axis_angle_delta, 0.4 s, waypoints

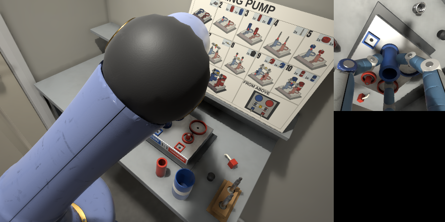R 500 -25 102, -1 0 -100, 100 1 -1, 26, tips 0 -20 146, 19 10 146, -19 10 146. Base. Camera 105 -231 589, 61 32 -73, 54 -84 8

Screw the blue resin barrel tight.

position: 0.1 0.1 0.0; rotation: 0.00 -0.01 -1.00 24.7; gripper: 1.2; thumb: 0.0 1.0 -0.4; index: -1.1 -0.6 -0.5; middle: 1.1 -0.5 -0.4
base: 0.0 0.0 0.0
